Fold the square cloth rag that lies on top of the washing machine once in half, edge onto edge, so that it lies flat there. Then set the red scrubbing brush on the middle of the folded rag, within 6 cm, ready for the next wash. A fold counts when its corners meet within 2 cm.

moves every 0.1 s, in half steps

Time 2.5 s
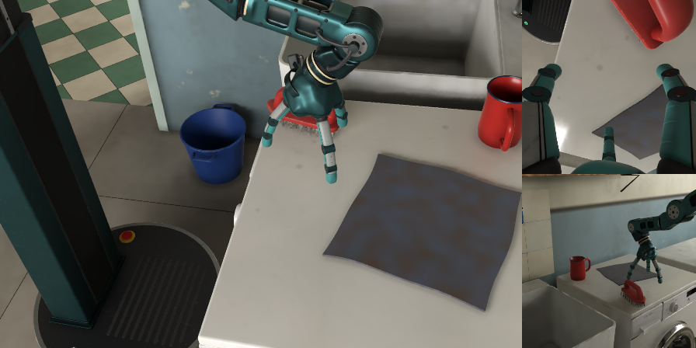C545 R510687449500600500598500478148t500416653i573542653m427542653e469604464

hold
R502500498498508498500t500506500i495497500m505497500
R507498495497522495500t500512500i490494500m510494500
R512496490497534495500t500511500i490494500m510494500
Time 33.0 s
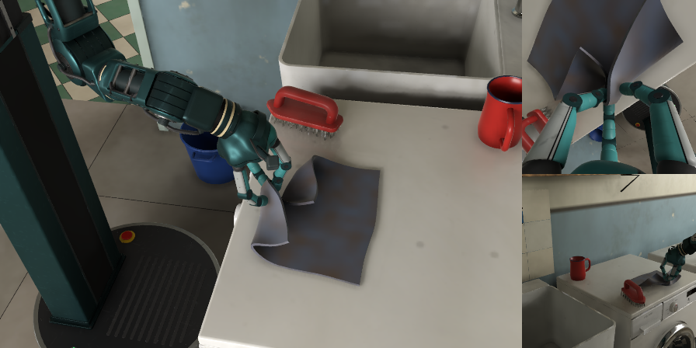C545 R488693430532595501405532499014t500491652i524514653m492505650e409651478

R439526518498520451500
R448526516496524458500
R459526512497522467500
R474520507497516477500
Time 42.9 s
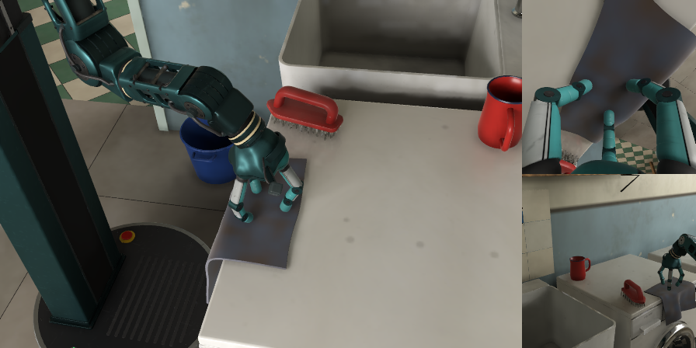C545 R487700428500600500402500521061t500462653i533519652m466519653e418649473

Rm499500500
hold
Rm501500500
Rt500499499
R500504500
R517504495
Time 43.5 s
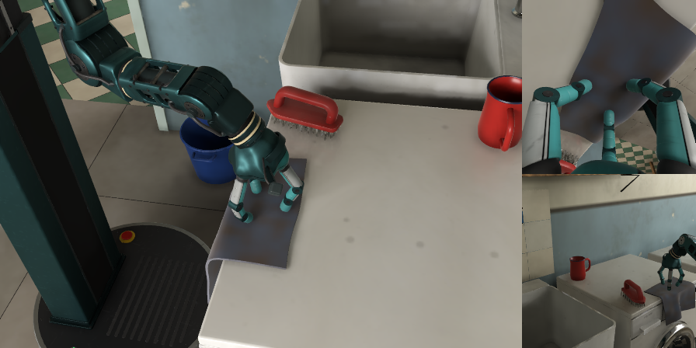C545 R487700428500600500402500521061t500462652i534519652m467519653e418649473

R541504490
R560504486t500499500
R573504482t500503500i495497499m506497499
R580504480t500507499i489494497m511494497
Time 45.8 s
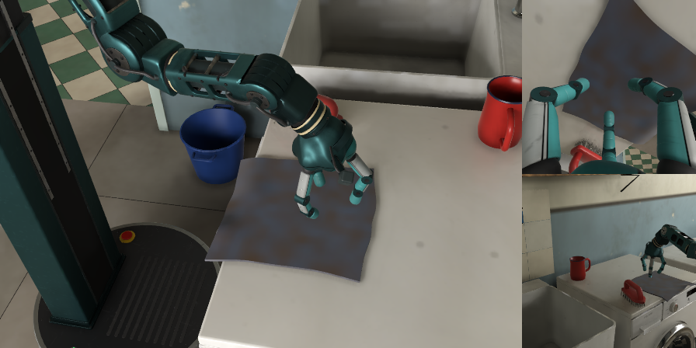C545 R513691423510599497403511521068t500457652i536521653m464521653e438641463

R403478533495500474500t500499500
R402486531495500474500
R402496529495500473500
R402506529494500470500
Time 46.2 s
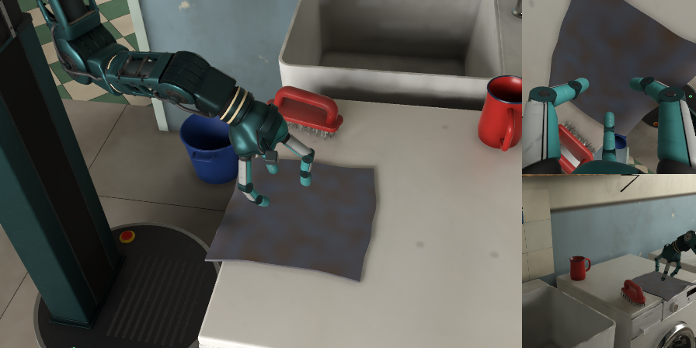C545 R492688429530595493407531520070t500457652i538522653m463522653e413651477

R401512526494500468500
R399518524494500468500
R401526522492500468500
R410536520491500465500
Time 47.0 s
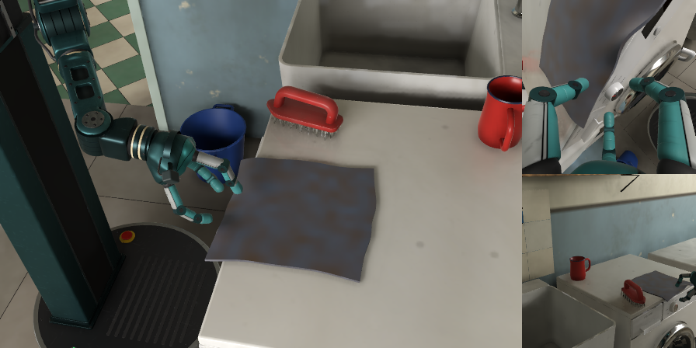C545 R467704435565575486427566516070t500457652i538522653m463522653e395650505

R498524500
R500510502
hold
R500502500
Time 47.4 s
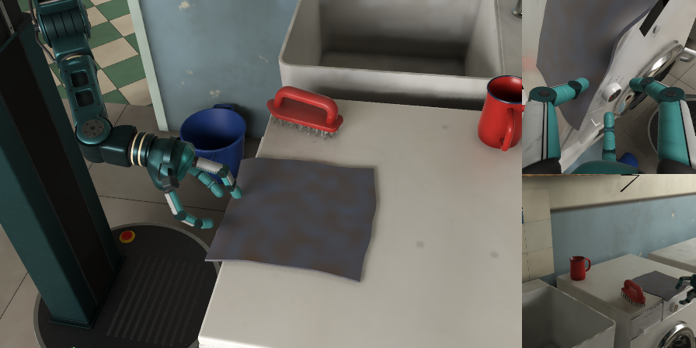C545 R466706436565574485427567516070t500457652i538522653m463522653e395650504

hold
hold
R518496492500502500500
R534490485
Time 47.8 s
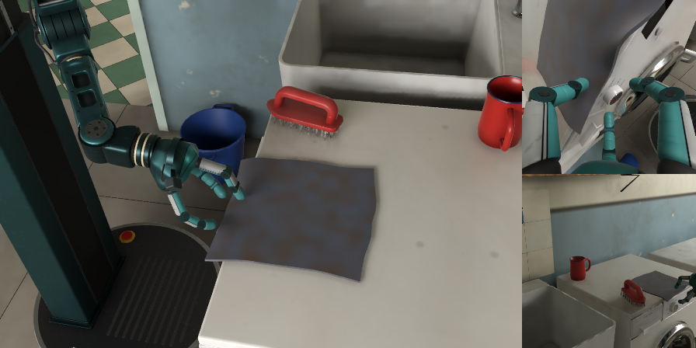C545 R469706434565574485428567516070t500457652i538522653m463522653e395650503

R533480487500502500500
R526470491
R515468497
R504472499
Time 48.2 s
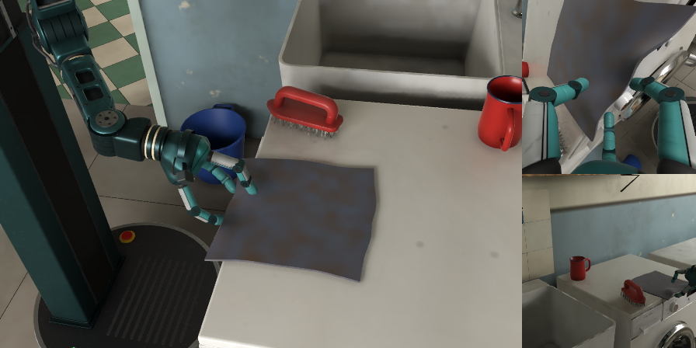C545 R474700433565574485427567517070t500457652i538522653m463522653e394650501

R498482502
hold
hold
hold
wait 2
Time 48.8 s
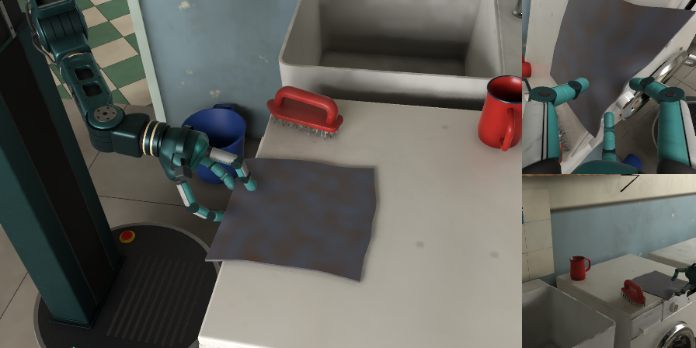C545 R473699433565574485428567517070t500457652i538522653m463522653e394650501

Rt500513501i489494500m509495501
Rt500511503
Rt500511502i489494500m511494500
Rt500514500i493496500m512493499
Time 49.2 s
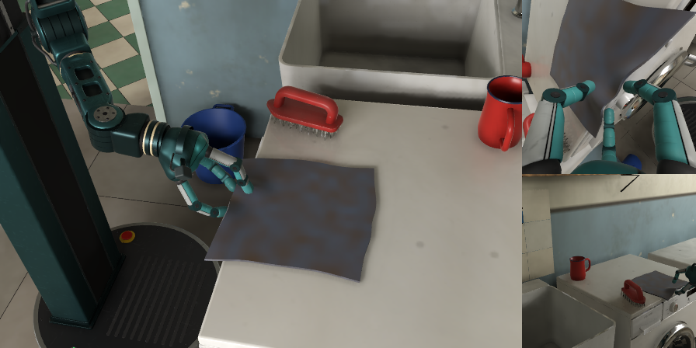C545 R473699433565574485428567517049t500468655i528516653m471517653e394650501

Rt500517498m512493498
Rt500517497m512493498
Rt500517496m512493497
Rt500516495m511493496
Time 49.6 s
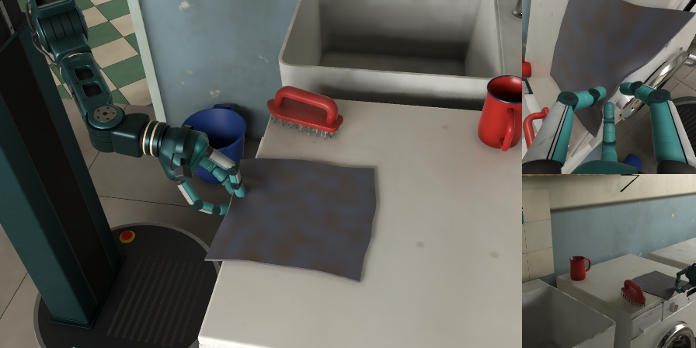C545 R473699433565574485428567517021t500488652i524514653m485509651e394650501

Rm511493496
Rm511493495
Rt500506497m512493495
Rm512493494
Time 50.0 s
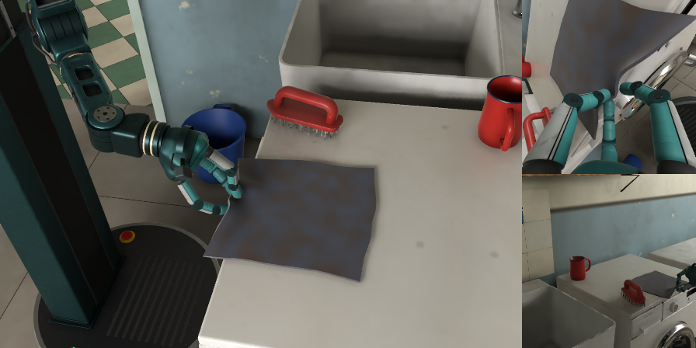C545 R473699433565574485428567517015t500493651i524514653m489507651e394650501

hold
Rm513493494
Rm513493493
hold
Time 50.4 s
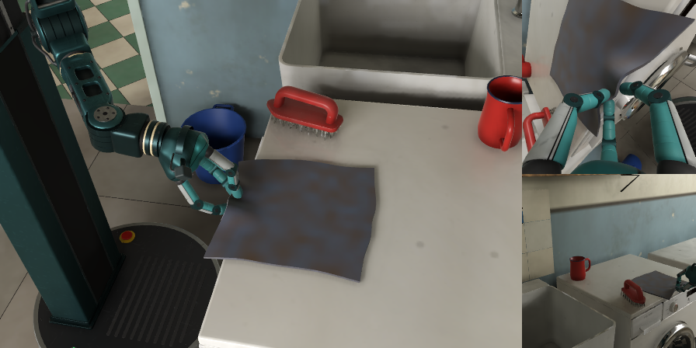C545 R473699433565574485428567517015t500493651i524514653m489506651e394650501

hold
hold
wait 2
R511496496500478510500
R522492492501454523500
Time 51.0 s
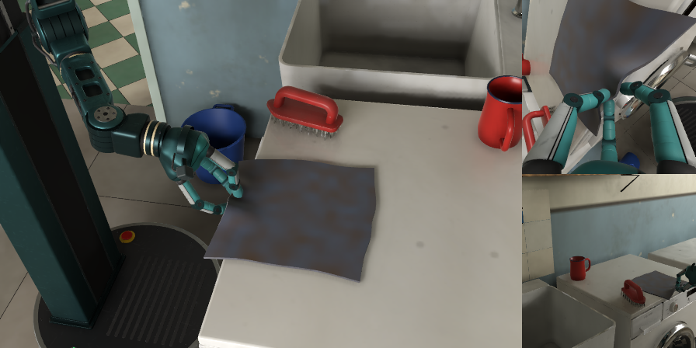C545 R474698433564576488425565512015t500493651i524514653m489506651e395651499

R529490488501442535500
R533486488499440545500
R539480490494450560500
R549476490487464571500
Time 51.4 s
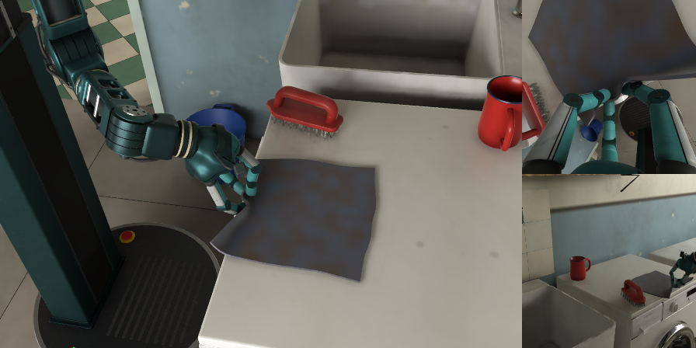C545 R480696431536593508410537477015t500493651i524514653m489506651e407651478

R570470486483482572500
R588468481480496565500
R598468480484508546500
R601474478491514523500
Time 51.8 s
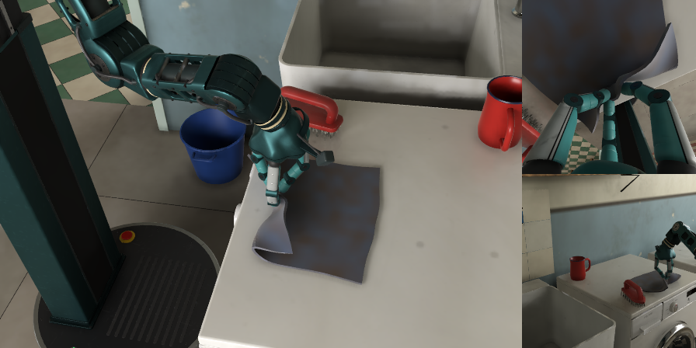C545 R497690427490599497405490470015t500493651i524514653m489506651e433642462

R599486476498520502500
R597496475502522488500
R590516478503520478500
R580534478503514474500
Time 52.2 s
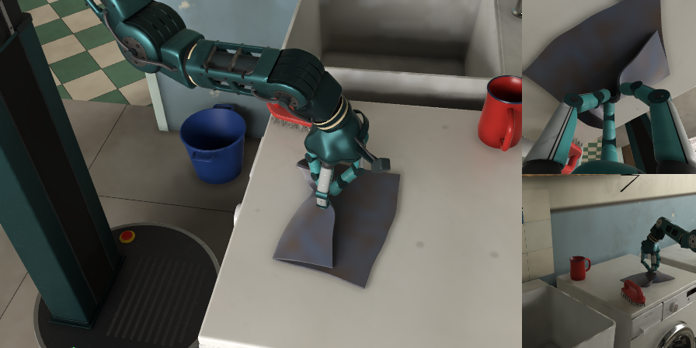C545 R518690422494600499401494485015t500493651i524514653m489506651e449631456

R557544483503508478500
R535540489501504484500
R515526495
R505512497
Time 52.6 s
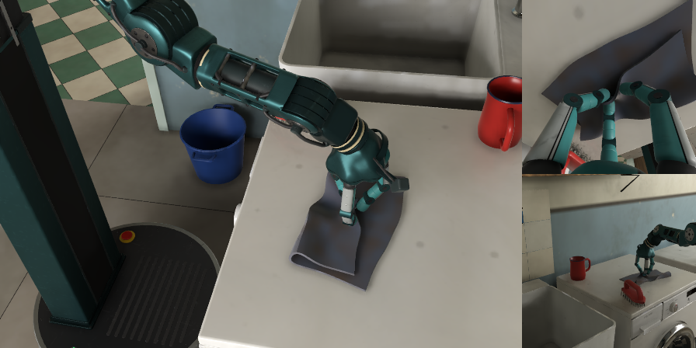C545 R527697420504600501401504488013t500492652i524514653m492505650e453626453

R500506498499500496500
hold
hold
hold
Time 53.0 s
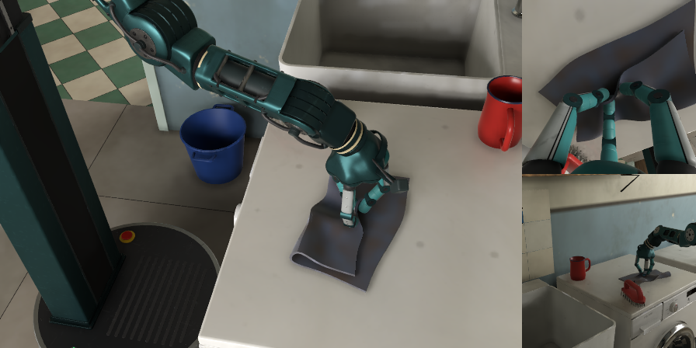C545 R527697420505600501401506488013t500491652i524514653m493504649e452627453

hold
hold
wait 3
R509496496498506500500
R520492494498510498500
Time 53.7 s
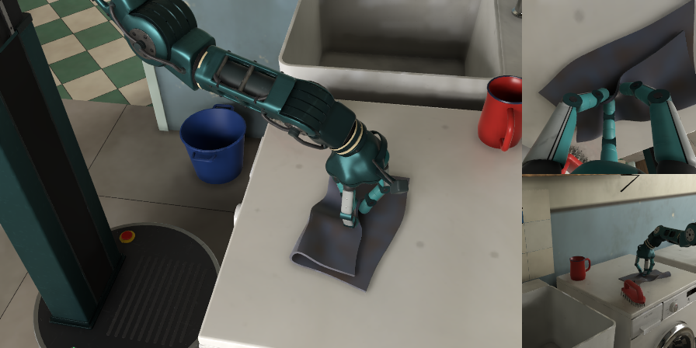C545 R528697420506600500401506490013t500491652i524514653m493504649e453627453

R528494494498512498500
R528500492498514498500
R526502493498514498500
R520504494498510498500
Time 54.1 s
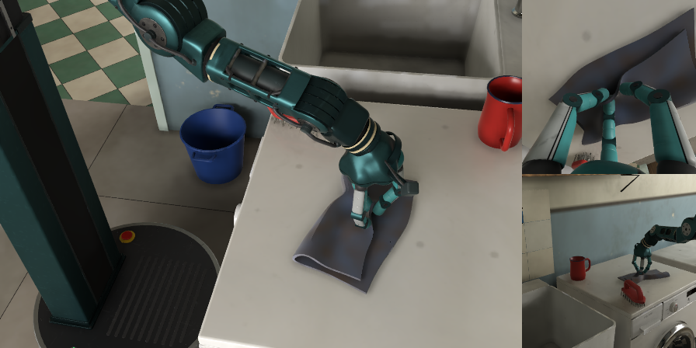C545 R533697418507600499400507500013t500491652i524514653m493504649e458621452

R511504496498506498500
R507502497
hold
hold
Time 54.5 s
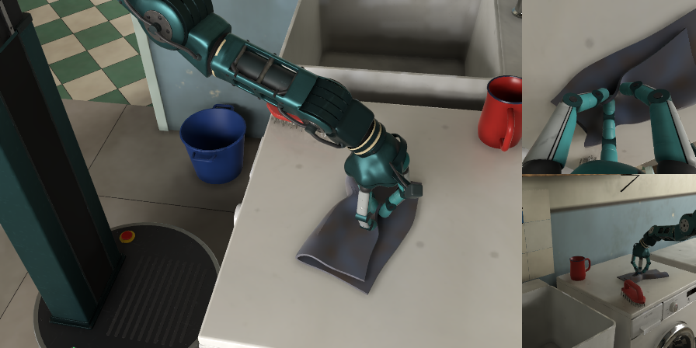C545 R535697417508600498400508502013t500491652i524514653m493504649e460619451

hold
hold
Rt500490499m491505502
hold
Rt500489499m490506502
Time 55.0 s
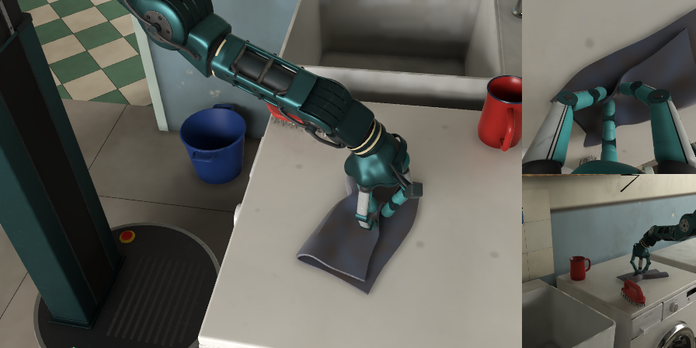C545 R535697418508600498400508502021t500484651i524514653m488507650e460619451

Rt500489501m489506502
Rm491505502
Rt500495501
hold
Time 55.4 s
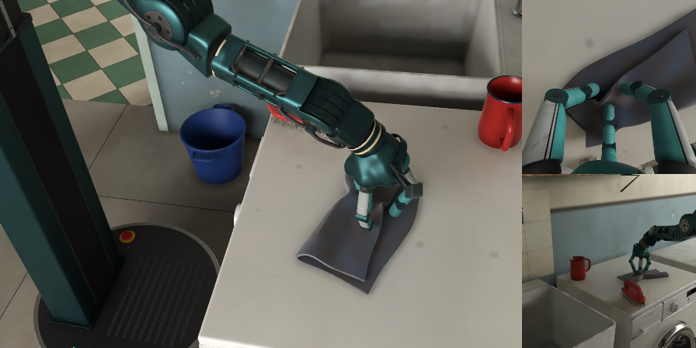C545 R535698418508600498400508502037t500473652i524514653m478513652e460619451

hold
hold
R500480500t500505500i495497500m505497500
R502460502
R504458511497502495500t500505500i495497500
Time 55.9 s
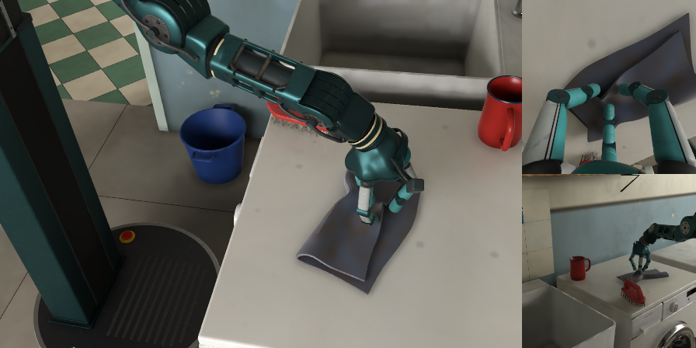C545 R535693418508600498400508502030t500477653i521512653m480512653e458621452

R508468522497504487500t500505500i495497500m505497500
R510484533496506479500t500505500i495497500m505497500
R512494539493508474500t500505500i495497500m505497500
R515502544492508472500t500505500i494497500m505497500
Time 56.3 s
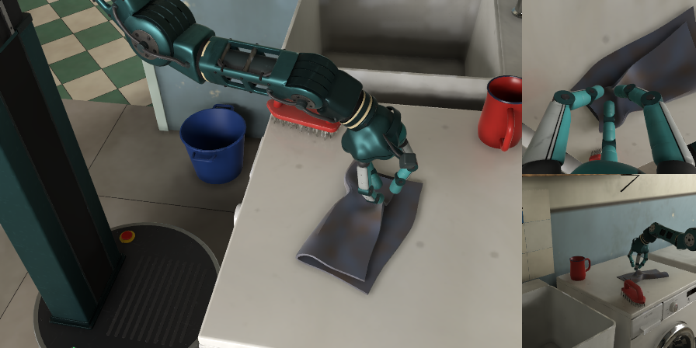C545 R538689424522597494403522506018t500482652i515509653m485508653e450632460

R517504544494508470500t500505500i494497500m505497500
R514510540494508472500t500505500i494497499m505497499
R510520531495506476500t500505500i494497499m505497499
R506534520497504487500t500505500i495497500m505497500
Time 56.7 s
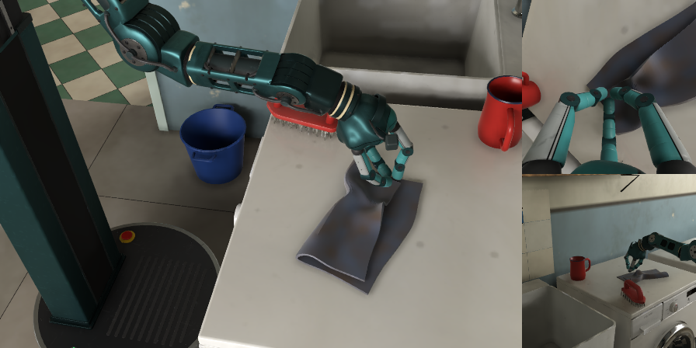C545 R541691432540591488410541510005t500489653i509505653m491505652e442640468

R504542509t500505500i495497500
R504538503t500505500m504498500
R500528500t500505497i493496496m506496496
R498516500t500505497i493496496m507496496
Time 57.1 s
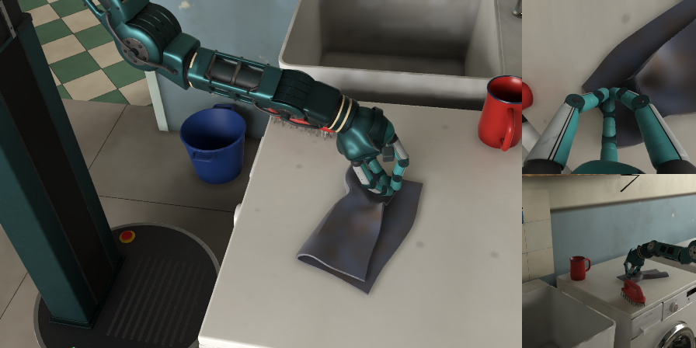C545 R542699433542590487410543510000t500492653i507504654m493504653e443639468

R498508500t500509495i487493492m512493493
Rt500519489i477487483m522487484
Rt500527482i467481471m532482472
Rt500527482i467481470m532482471
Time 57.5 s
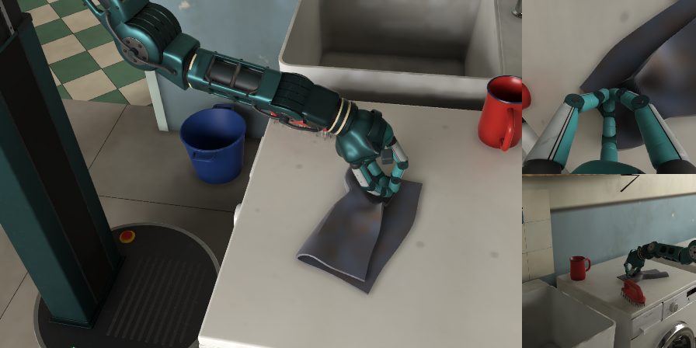C545 R542699433542590487410543510000t500493652i505503653m495503652e443639468

hold
R502502500
R508500502
R514500503
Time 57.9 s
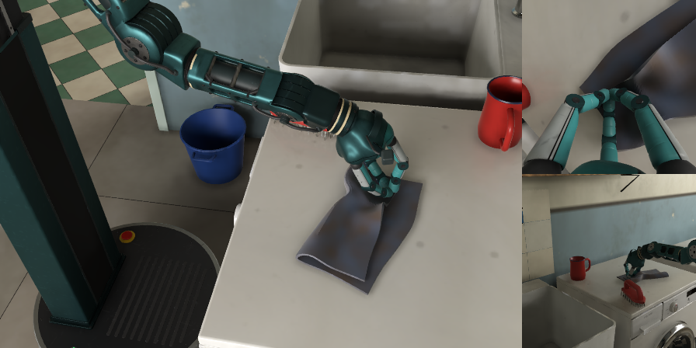C545 R542699433542590487410543510000t500494652i505503653m495503652e444639468

R518502502
R518502502
R516500501
R512502500
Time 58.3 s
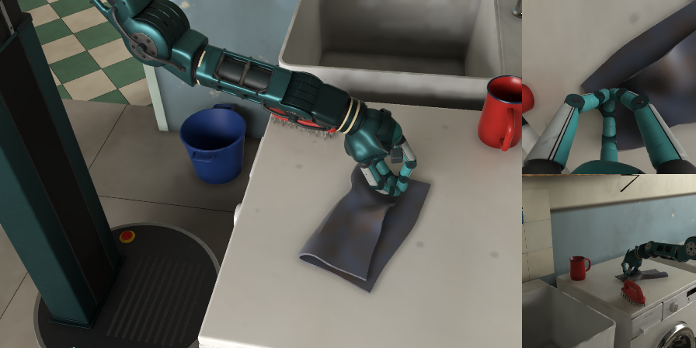C545 R546699433542590487410543510000t500494652i505503653m495503652e447636467

R508502500
R506500501
hold
R502502500
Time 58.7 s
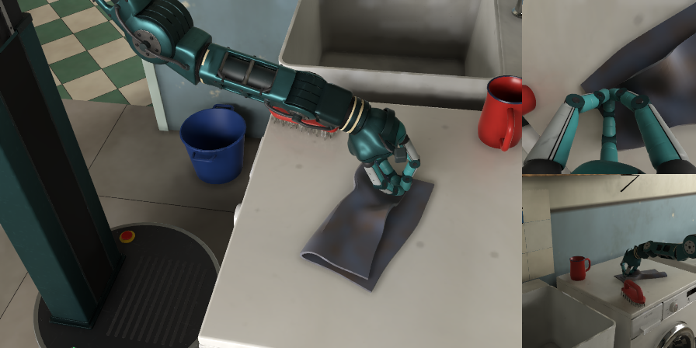C545 R547699433542590487410543510000t500494652i505503653m495503652e449635467

hold
hold
R485502503
R468502508
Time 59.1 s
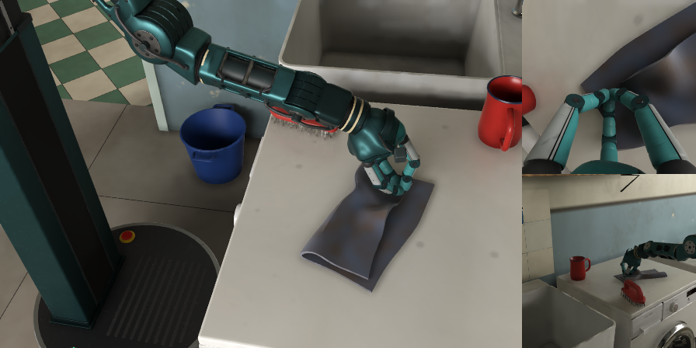C545 R546699434542590487410543510000t500494652i505503653m495503652e448636467

R453502511
R449500512
R449498512
R455494509
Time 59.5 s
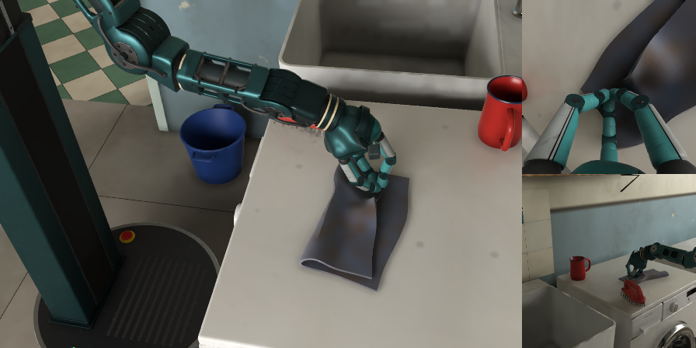C545 R536699436542590487410543510000t500494652i505503653m495503652e436643471

R471478504
R487460501502500502500
R494456501505496513500
R491462502506494528500
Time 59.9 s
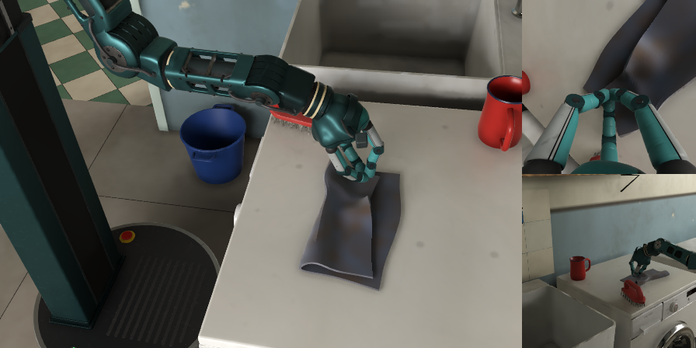C545 R531692437538592489409539510000t500494652i505503653m495503652e433645472

R487466501508494539500
R483470503511492543500t500523484i470483474m529483475
R483474503512492541500t500517489i477487482m522487483
R485478503511494535500t500511493i485491489m514492490
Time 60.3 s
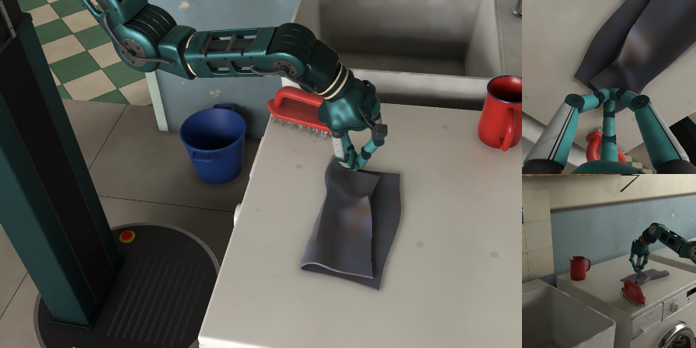C545 R527686438511599497401511506000t500494652i505503653m495503652e444639467

R489484502508496522500t500504497i493496495m506497496
R494492501502498511500t500502498i496498497m503498497
hold
hold
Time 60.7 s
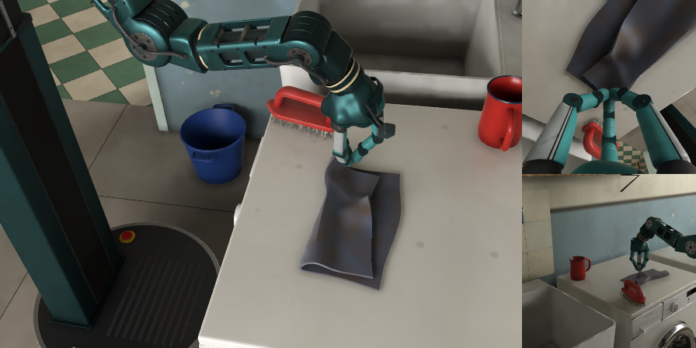C545 R525684438500600500400500505000t500492652i507504653m493504652e448636466

hold
R502500500t500498500i508505500m492505500
hold
Rt500499500i510506501m488507502
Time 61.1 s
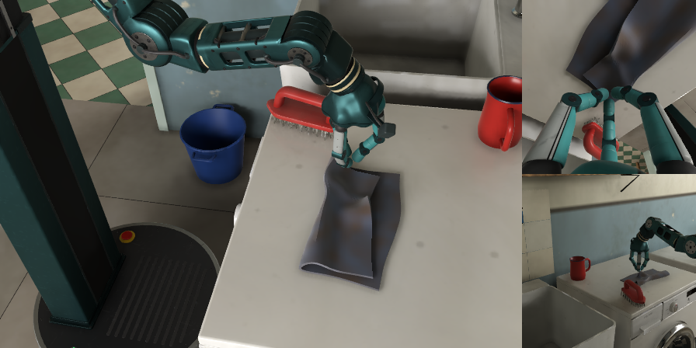C545 R526684438500600500400500505009t500490652i512507653m487507652e448635466

Ri517510506m483510506
Ri517510505m483510505
Ri517510504m483510504
Rt500501500i518510502m482510502
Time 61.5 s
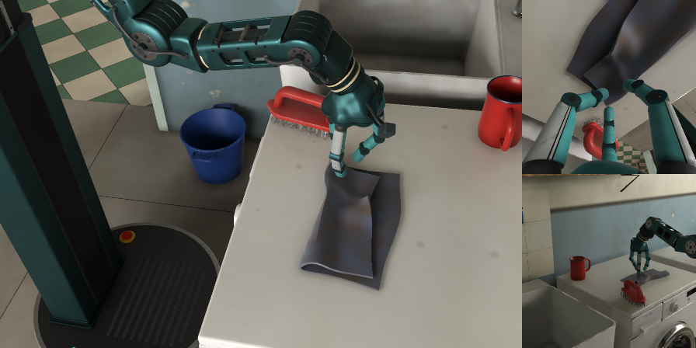C545 R526684438500600500400500505039t500490652i532518658m467519658e448635466

Ri518510501m482510501
Rt500501501i517510500m483510500
Ri517510498m483510498
Ri517510497m483510497
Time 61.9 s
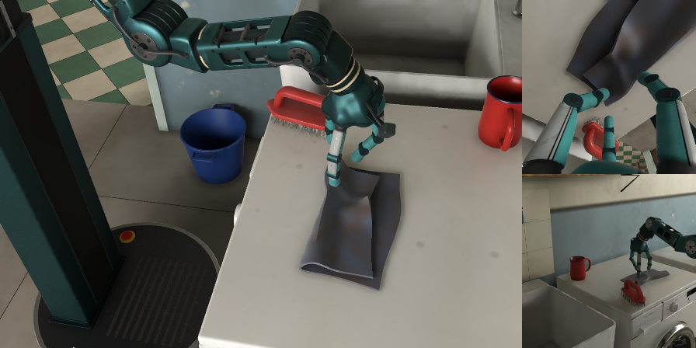C545 R526684438500600500400500505071t500491653i553530658m446531658e448636466

Ri517510496m483510496
R500500502502496502500i517510495m483510495
R498502508499478506500i517510494m483510494
R499506516496460511500i516509492m484509492
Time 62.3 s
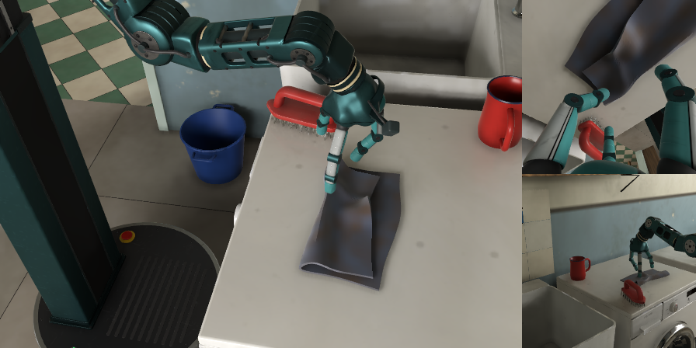C545 R525685439497600499400497494104t500491653i574543652m425543652e449635465

R499508522495452515500i512507494m489506494
R499506522494448517500i507504496
R499506522496448518500
R499506522497448516500
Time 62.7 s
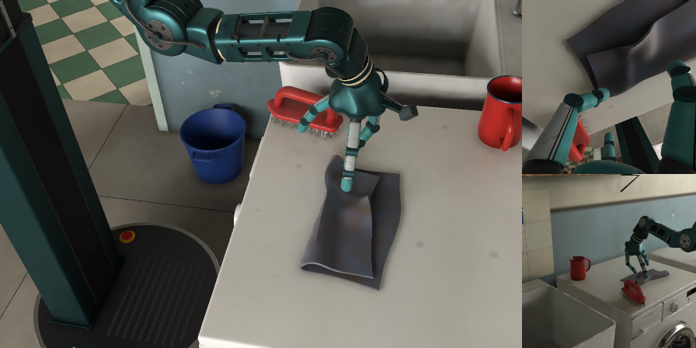C545 R525686444486599492411484457116t500492653i583548647m417548647e455630465

R497508522497448516500
R498510520495448515500
R497514522493448515500
R497520522492448517500
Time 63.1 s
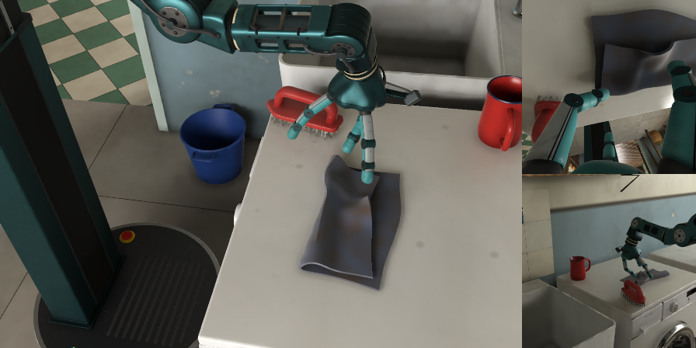C545 R524689448481596481436473428117t500492653i583548647m417548647e460626467

R498530520488450518500
R499536516485454515500
R498536510487468512500
R497530504492484507500
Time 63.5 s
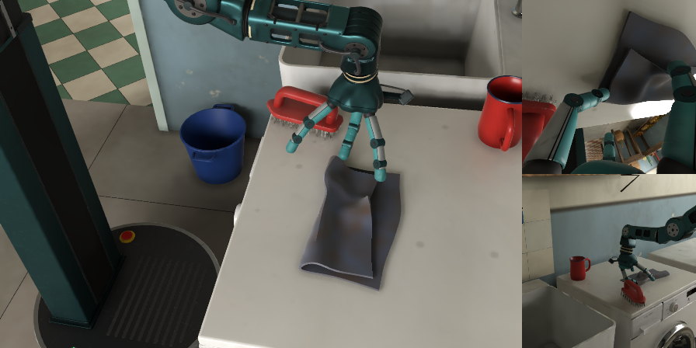C545 R523696451478591466463460416117t500492653i583548647m417548647e467620470

R498520500496494501500
R498510498
hold
R500500500500500500500
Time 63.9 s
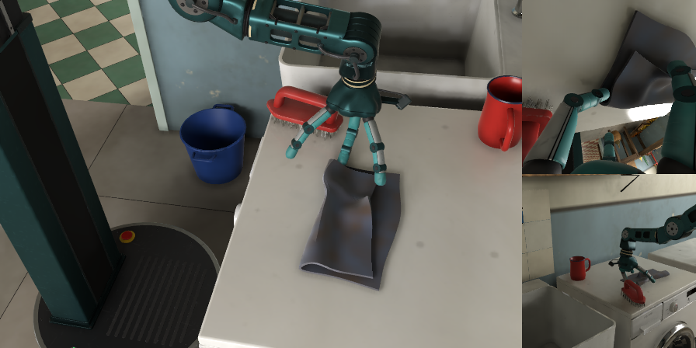C545 R523698450479591464464459416117t500492653i583548647m417548647e468619471

hold
hold
R503500505
R504502511
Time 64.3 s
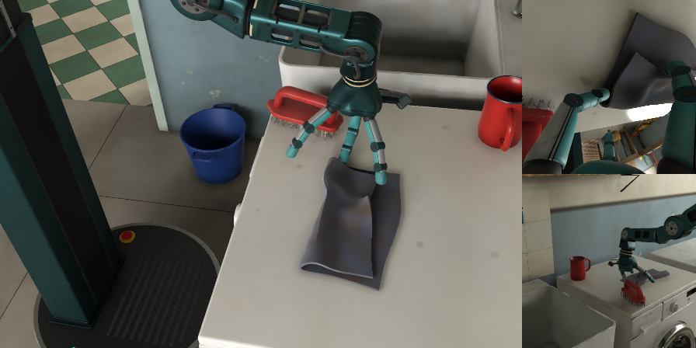C545 R524698451479591464464459416117t500492653i583548647m417548647e468618471

R502504511
R499504506498500502500
R500504502
R498504500498500502500
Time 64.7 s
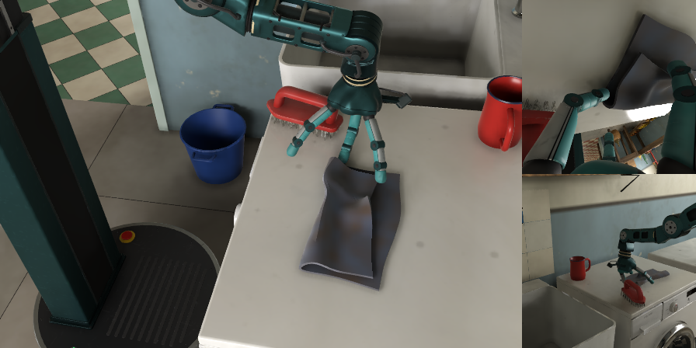C545 R523699452478590463465457417117t500492653i583548647m417548647e469617472

hold
hold
hold
R495500497500508500500
R487500493498514500500
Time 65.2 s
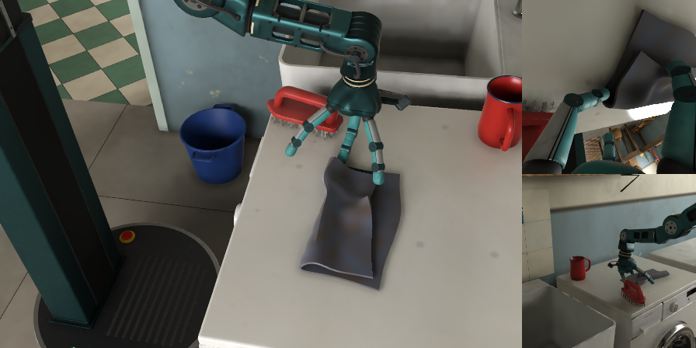C545 R523699452476590463462457418117t500492653i583548647m417548647e469618472

R486498487498506500500
R491500484498496502500
R495500483495490503500
R495500483496490501500
